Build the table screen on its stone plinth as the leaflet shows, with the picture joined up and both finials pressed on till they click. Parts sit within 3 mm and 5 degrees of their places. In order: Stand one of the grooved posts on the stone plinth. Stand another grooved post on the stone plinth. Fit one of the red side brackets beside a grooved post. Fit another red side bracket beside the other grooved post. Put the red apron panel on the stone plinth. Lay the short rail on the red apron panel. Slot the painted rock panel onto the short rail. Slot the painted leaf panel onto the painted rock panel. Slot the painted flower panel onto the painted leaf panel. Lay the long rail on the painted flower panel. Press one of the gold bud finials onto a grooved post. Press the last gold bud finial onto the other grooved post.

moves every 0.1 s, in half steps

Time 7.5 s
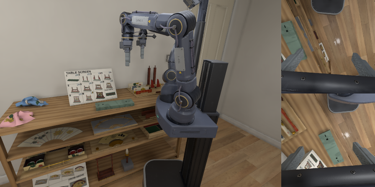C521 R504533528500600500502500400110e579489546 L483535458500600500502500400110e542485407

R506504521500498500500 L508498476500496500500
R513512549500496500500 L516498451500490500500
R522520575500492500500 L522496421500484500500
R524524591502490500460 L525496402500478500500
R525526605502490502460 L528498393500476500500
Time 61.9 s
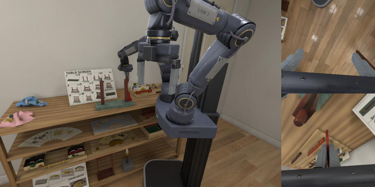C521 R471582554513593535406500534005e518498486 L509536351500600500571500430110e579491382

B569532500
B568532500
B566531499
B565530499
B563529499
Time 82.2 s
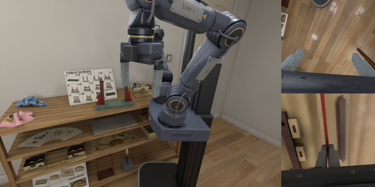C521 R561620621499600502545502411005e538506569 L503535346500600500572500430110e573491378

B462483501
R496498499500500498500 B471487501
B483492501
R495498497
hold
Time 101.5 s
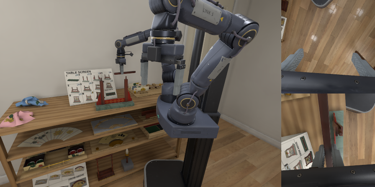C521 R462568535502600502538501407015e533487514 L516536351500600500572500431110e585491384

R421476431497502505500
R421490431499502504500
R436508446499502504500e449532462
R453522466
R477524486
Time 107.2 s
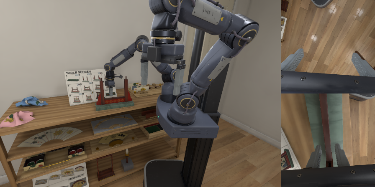C521 R443608520500600500535500407030e504507502 L516536351500600500572500431110e586491384

R501400504e539466501
R501402504
R501418506
R504430513
R519444539500498500500
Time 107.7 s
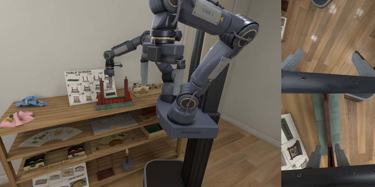C521 R443587522500600500536500407030e513499503 L516536351500600500572500431110e586492384

R532454567500498500496
R545478592500498500500e523478541
R551498603
R554512610500498500506
R552518611
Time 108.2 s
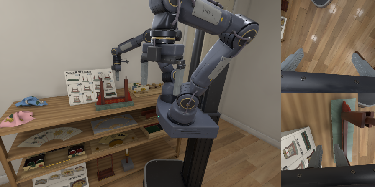C521 R454584546499600499537500407026e519494515 L516536351500600500572500431110e585491384

R550524609502498500500
R550528609502498500500e496504545
R551532605502498500500
R553536602500498500500
R553542602
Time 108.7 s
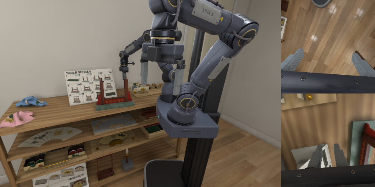C521 R466593573500600500539500408026e518495528 L516535351500600500572500431110e585491384

R551544603502498500500
R553546604502496500500e483526554
R555546602
R557546602500498502500
R556544598500498502500
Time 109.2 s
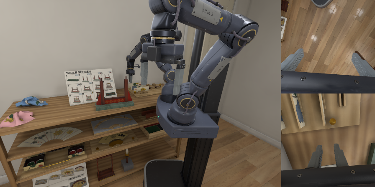C521 R479605599500600500541500409026e515501543 L516535352500600500572500431110e585491384

R556542600
R554542600502498500500e487544563
R547538595502496500500
R537532583
R530524566
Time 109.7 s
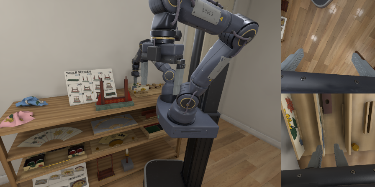C521 R491615623500600500543500410026e513512559 L516535352500600500572500431110e585491384

R520516543
R509506519
hold
hold
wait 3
R502496498
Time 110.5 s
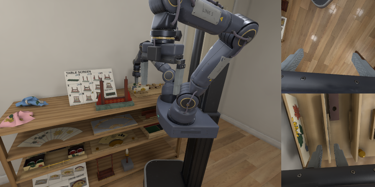C521 R492616627500600501543501410026e513515563 L516535352500600500572500431110e585491384

hold
R502498498
hold
hold
R500520498
R500542498500498500500
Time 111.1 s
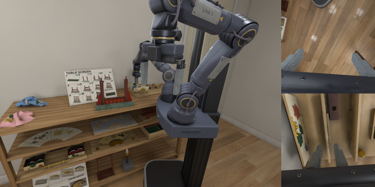C521 R492617626500600501543501410026e512516564 L516535352500600500572500431110e585491384

R500554500
R500552502
R500536502e487524508
R500522500
R500508500
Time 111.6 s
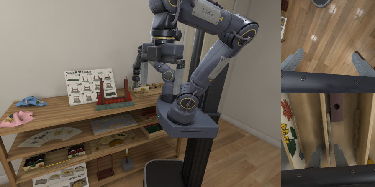C521 R492629626500600501544501410026e509522566 L516535352500600500572500431110e585491384

R502502500
hold
R504498499500500502474
R502498500
R502498500500500500500
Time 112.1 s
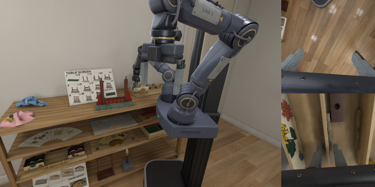C521 R492629627499600501544501410016e509522567 L516535352500600500572500431110e585491384

hold
hold
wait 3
R502484500
R502468498
R499450492
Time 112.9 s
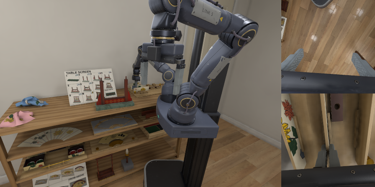C521 R492626626500600501544501410005e510521566 L516535352500600500572500431110e585491384

R495438481
R483430460500502500500
R473426440
R466430425e507446436
R461434416500502500500
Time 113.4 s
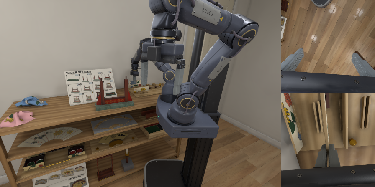C521 R486610615499600501543501410005e513508555 L516535352500600500572500431110e585491384

R460438414
R463438415
R465438415498502498500
R464440411
R460436412e523470445
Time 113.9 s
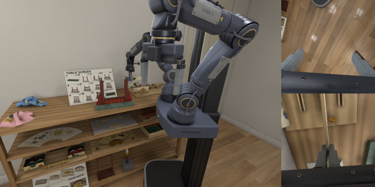C521 R476594593500600501541501409005e519497540 L516535352500600500572500431110e585491384

R456432410500502500500
R458432412
R460434412498502500500
R462436413498502500500
R462438413
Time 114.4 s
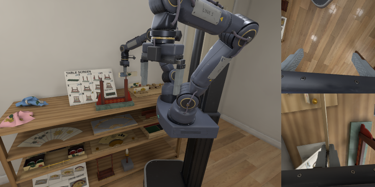C521 R465577571500600501540501408005e526491528 L516535352500600500572500431110e585491384

R464440411500502500500e509492458
R464446411
R461446407498502500500
R459448408498504500500
R457456406
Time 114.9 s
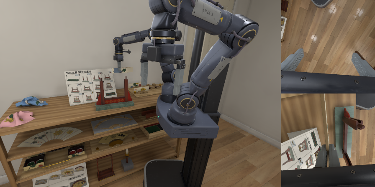C521 R455563547500600500538501407005e527489519 L516535351500600500572500431110e585492384

R452464401500502500500
R452476399e470516448
R459490406500502500500
R468512422498502500500
R480528447498502500500
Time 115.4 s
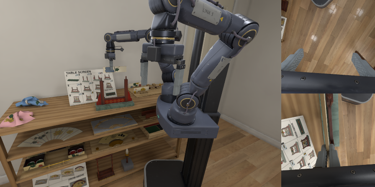C521 R444559523500600501536501407005e521493507 L515536351500600500572500431110e586491384

R489530473
R496522491
R500514502
R503510504
hold
